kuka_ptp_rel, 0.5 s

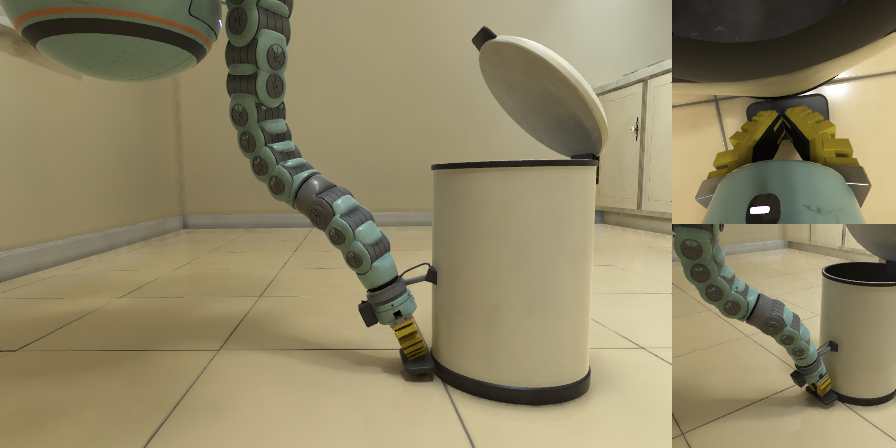R joints 34 -3 -6 17 7 -13 -42, 498 -46 38, 43 0 -90, 0 -100 0, 0. Torso joints 58. Camera 391 -789 322, -3 99 -10, 100 3 -2

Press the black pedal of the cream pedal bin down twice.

PTP_REL {A1 -0.20, A2 0.80, A3 0.38, A4 -1.57, A5 1.54, A6 1.30, A7 -0.68}
GRIP(0.3)
